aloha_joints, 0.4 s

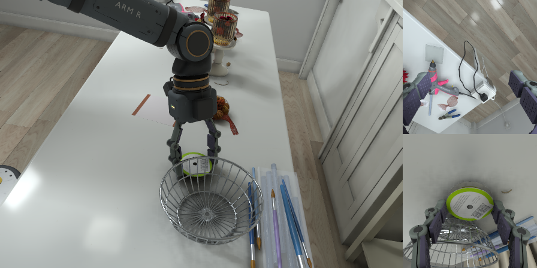R joints 25 27 35 5 -61 86, 447 -556 26, -6 -33 -94, 98 -17 0, 65. L joints 51 0 55 0 -106 0, 641 216 299, 0 0 -100, 0 100 0, 106. Torso joints 862. Camera 117 -879 488, 55 53 -65, 77 -63 13
[0.885, 0.000, 0.966, -0.001, -1.850, 0.000, 1.00, 0.431, 0.470, 0.603, 0.090, -1.065, 1.496, 0.61, 0.862]

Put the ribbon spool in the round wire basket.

[0.885, 0.000, 0.967, -0.001, -1.851, 0.000, 1.00, 0.418, 0.470, 0.630, 0.094, -1.080, 1.501, 0.56, 0.862]
